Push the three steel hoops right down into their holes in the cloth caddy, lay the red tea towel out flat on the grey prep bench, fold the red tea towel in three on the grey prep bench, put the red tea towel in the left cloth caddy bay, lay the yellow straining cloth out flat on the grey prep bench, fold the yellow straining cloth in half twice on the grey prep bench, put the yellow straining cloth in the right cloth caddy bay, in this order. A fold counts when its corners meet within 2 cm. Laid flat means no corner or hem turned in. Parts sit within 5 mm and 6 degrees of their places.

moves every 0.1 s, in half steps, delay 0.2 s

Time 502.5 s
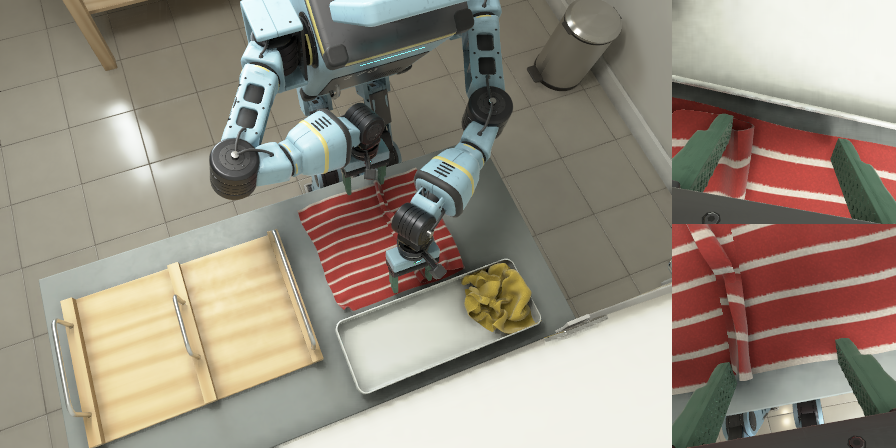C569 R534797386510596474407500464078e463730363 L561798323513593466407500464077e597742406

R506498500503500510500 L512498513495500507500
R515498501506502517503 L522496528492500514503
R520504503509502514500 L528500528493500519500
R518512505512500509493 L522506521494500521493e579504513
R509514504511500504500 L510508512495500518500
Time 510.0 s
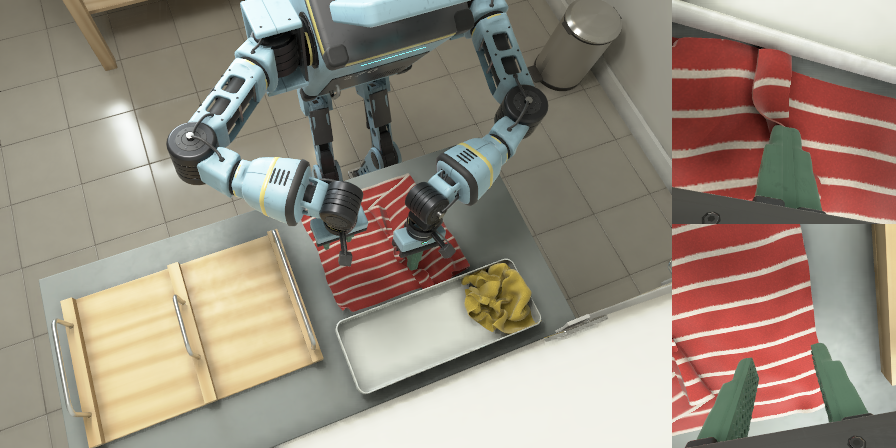C569 R515776341500600500407500464043e444727369 L563800333501593462408486464000e617743409

L517500468498500499500e487496495
Re499494502 L513502471
L500500478497500503500
L482494486495500507500
L476498491496500509500
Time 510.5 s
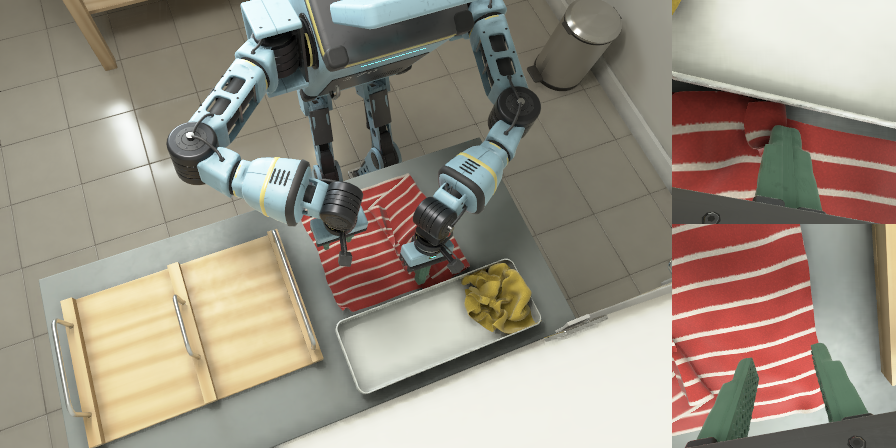C569 R515776341500600500407500464043e444727369 L567800325501592461408486464000e613743408

L475494493496500509500
L484484502
L491470512
L494464515
L495468513
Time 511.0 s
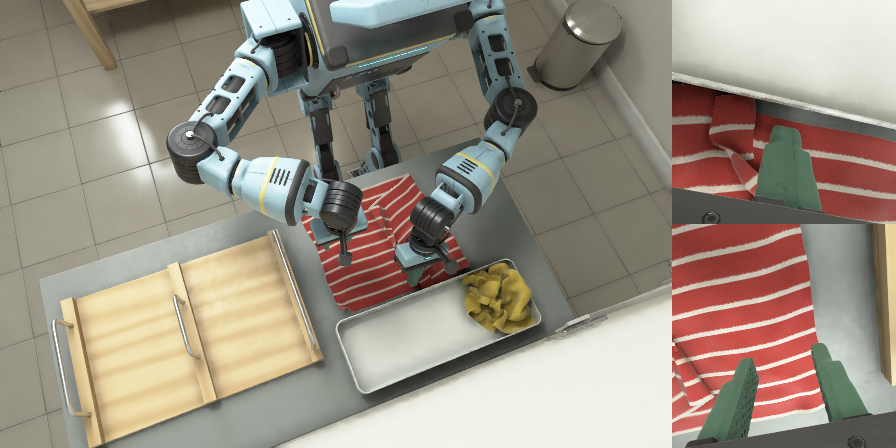C569 R515776341500600500407500464043e444726369 L561797323495591459409479465000e611744407

L497476507
L498484506
L499490502
hold
L500500500
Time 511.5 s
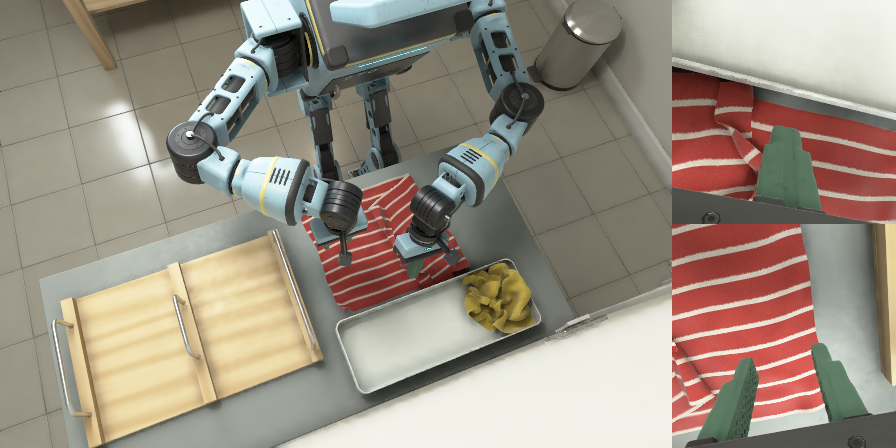C569 R515776341500600500407500464043e444726369 L560790326495591458409479465000e613740408

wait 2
R502500501 L502502501 B500499500
R504500501 L504500501 B500498500
R506500502 L506500502 B500497500
R507500503 L507500503 B500496500
R509500504 L509500504 B500495500
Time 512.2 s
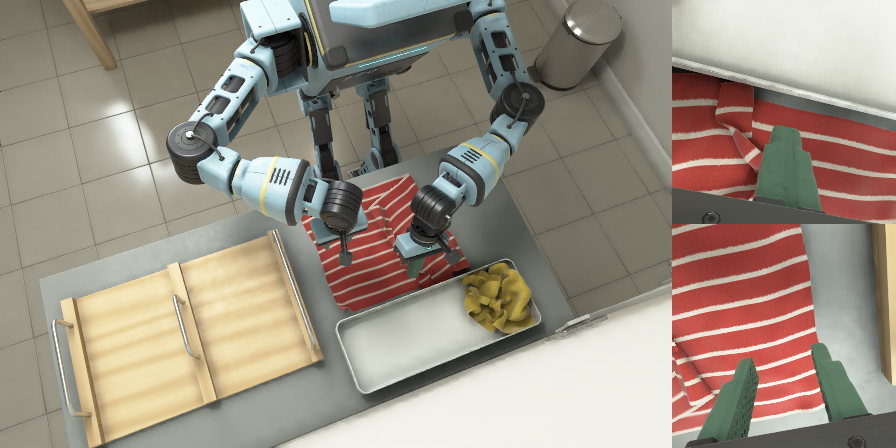C569 R515776341500600500407500464043e444726369 L560790326495591459409479465000e613740408

R511500504 L511500504 B500495500
R511500504 L513500505 B500494500
R515500506 L515500506 B500492500
R517500506 L517500506 B500491500
R517500506 L517500506 B500490500
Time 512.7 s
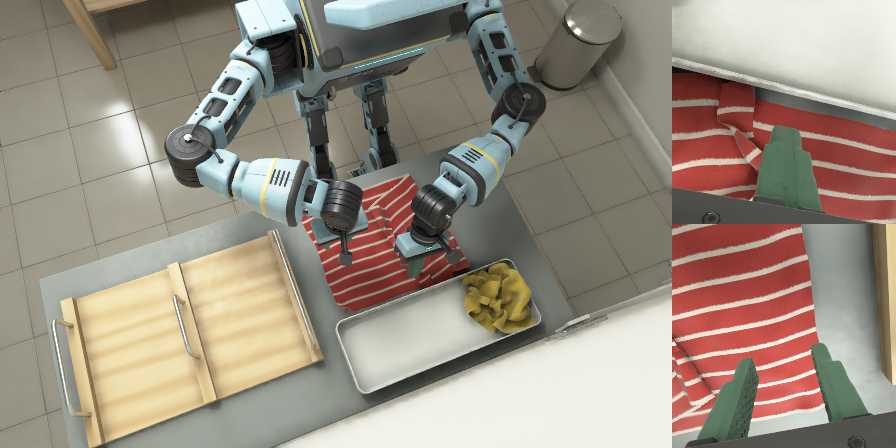C569 R516776341500600500407500464043e443726367 L561790326495591458409479465000e614740407

R521500508 L519500507 B500489500
R522500509 L522500509e523492507 B500489500
R522500509 L524502509 B500488500
R524500509 L524500509 B500487500
R526500510 L524500509 B500486500
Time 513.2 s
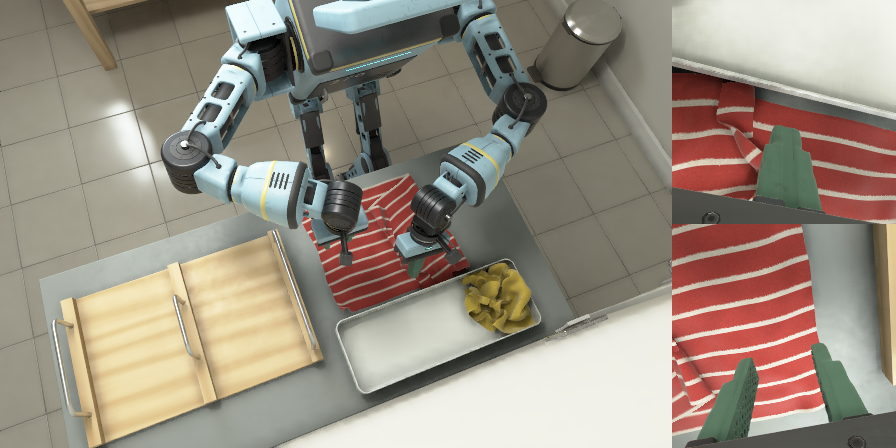C569 R516776341500600500407500464043e442726364 L561790326495591458409479465000e614739407

R526502510 L526500510 B500486500
R528500511e524490494 L528500511 B500485500
R530500511 L530500511 B500485500
R530500511 L530500511 B500484500
R530502511 L530502511 B500484500
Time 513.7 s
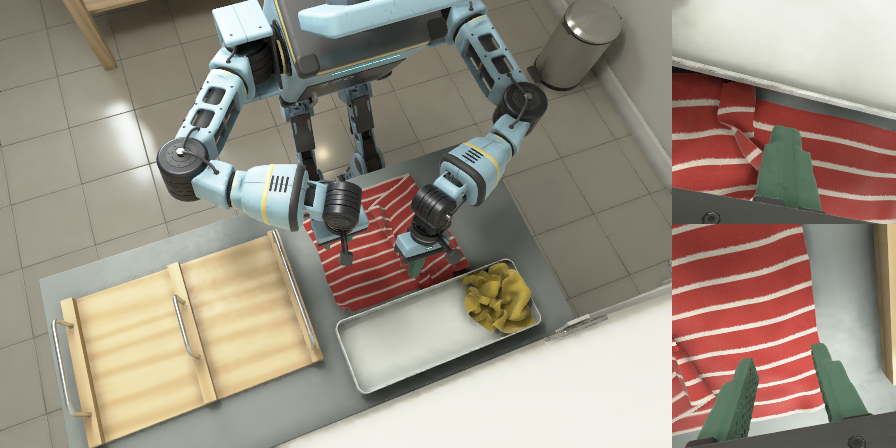C569 R516776341500600500407500464043e441725359 L561790326495591458409479465000e614739407

R531498510 L530500511 B500483500
R530500512 L532500512 B500483500
R532500512 L532500512 B500483500
R532500512 L532500512 B500483500
R532500512 L532500512 B500483500
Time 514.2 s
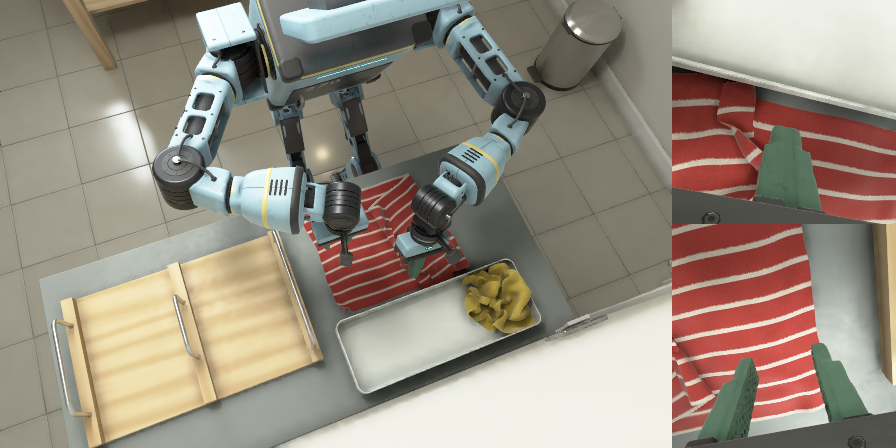C569 R516776341500600500407500464043e440724354 L561790326495591458409479465000e614739408

R534500513 L532500510 B500483500
R532500512 L532500512e526494516 B500483500
R532500512e529492498 L532500512 B500484500
R532500512 L532498512 B500484500
R532498512 L530498511 B500484500
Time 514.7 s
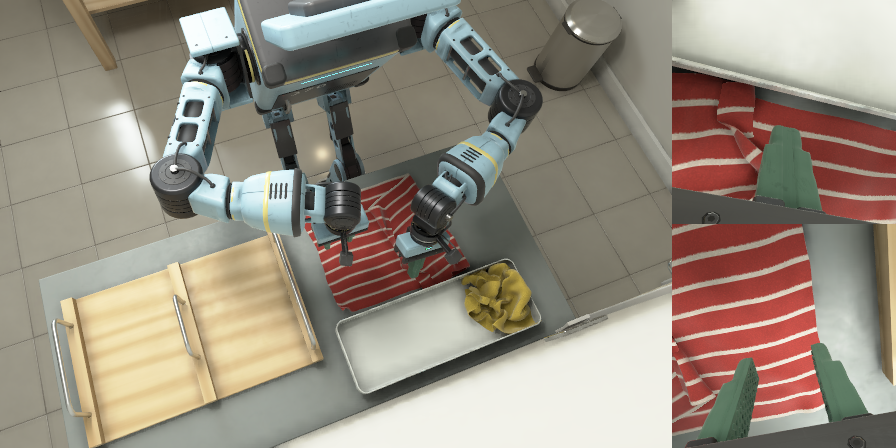C569 R516777341500600501407500464043e439724350 L561790326495591458409479465000e612739409

R527502513 L529504513500500500500 B500484500
R528500511 L530500511 B500485500
R528500511 L528500511 B500485500
R528500511 L526500510 B500486500
R524500509 L524500509 B500486500
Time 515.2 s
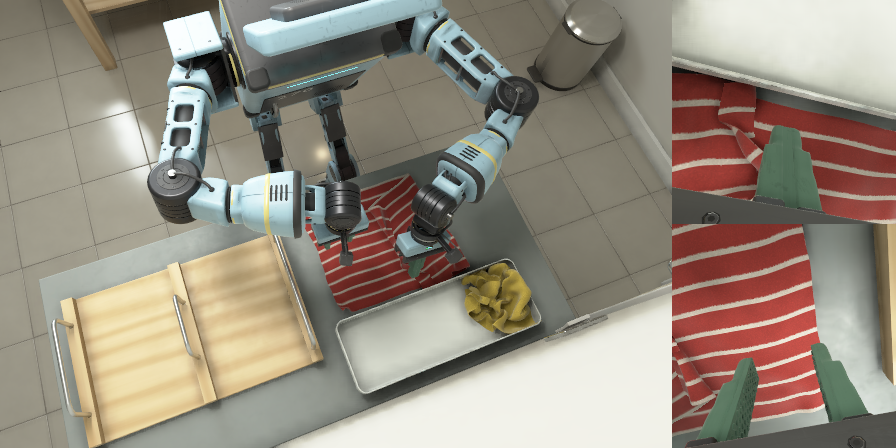C569 R516776341500600500407500464043e439723347 L561790326495591458409479465000e610739411

R524500509 L524500509 B500487500
R522500509 L522500509 B500488500
R522500509 L522500509 B500489500
R521500508 L521500508 B500490500
R517500506 L519500507 B500490500
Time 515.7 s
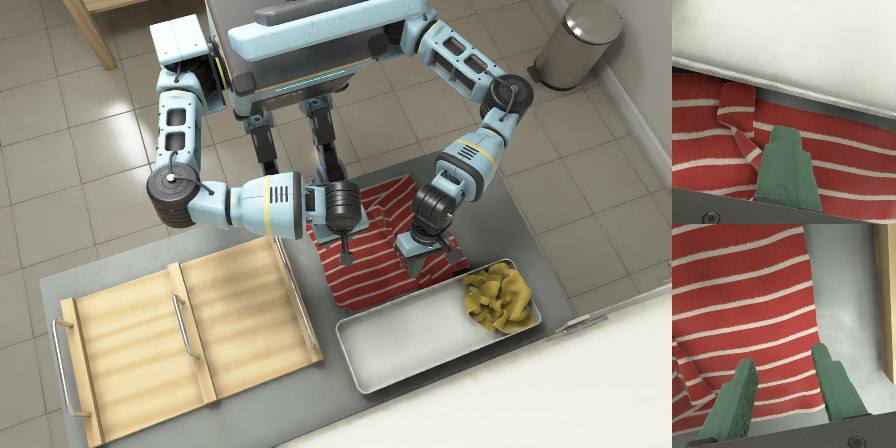C569 R516776341500600500407500464043e439723345 L561790326495591458409479465000e608740413

R515500506 L515500506 B500491500
R513500505 L513500505 B500492500
R513500505 L513500505 B500493500
R511500504 L511502504 B500495500
R509500504 L509500504 B500496500
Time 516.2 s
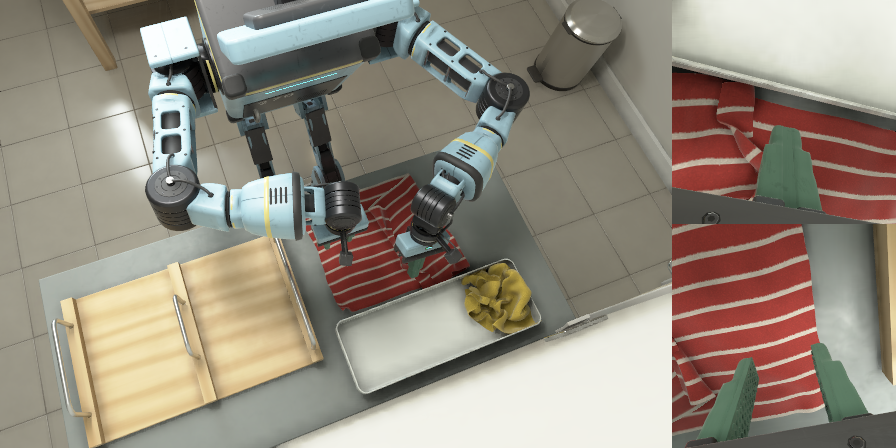C569 R516776341500600500407500464043e439723343 L561790326495591458409479465000e606740414

R507500503 L508500501 B500496500
R506500502 L506500500
B500499500
hold
hold
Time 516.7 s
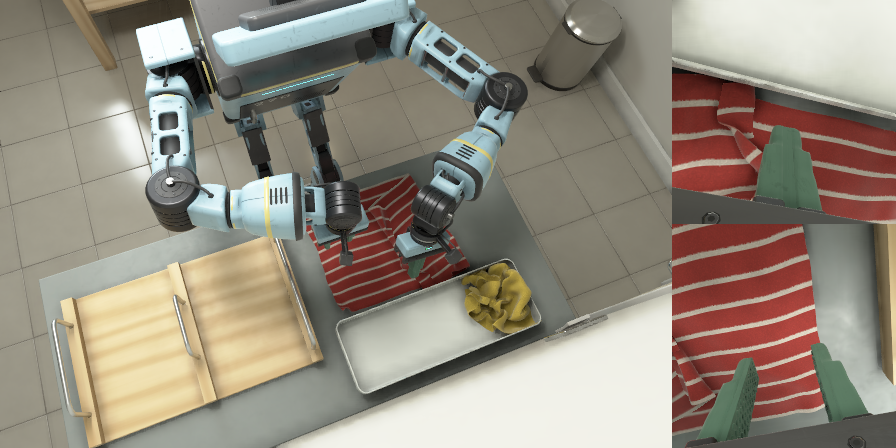C569 R516776341500600500407500464043e439723343 L561790326495591458409479465000e605740414

hold
hold
R507504509498500499500 L503500499
R516508519494500498505 L504498500503500499514
R522510526493500497500 L507498498503500497512
R527512530491500496500 L508496497504500495517
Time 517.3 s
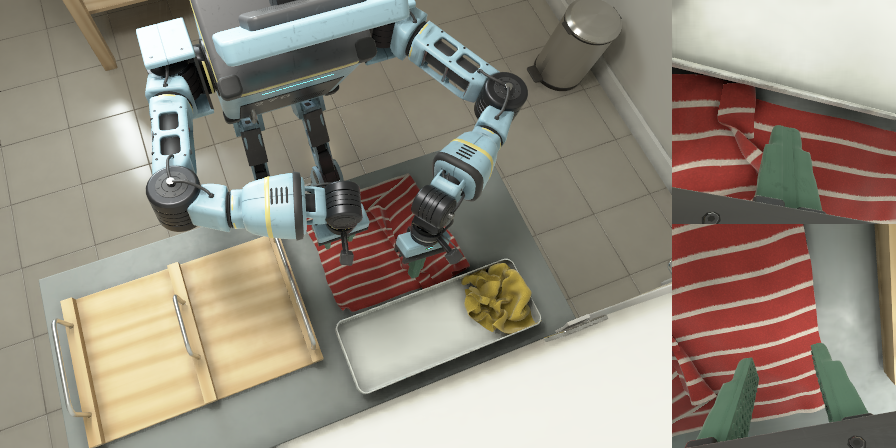C569 R517777342500600500407500464043e439723343 L561790326495591458409479465000e605740414

R533514532489500496500 L510496497506500496500
R538514536485500494500 L511494500507502494518
R539514543485500494500 L511496500507502494500
R540516547485500494505 L513498501507500494509
R540516546485500494500 L515500501507500494500
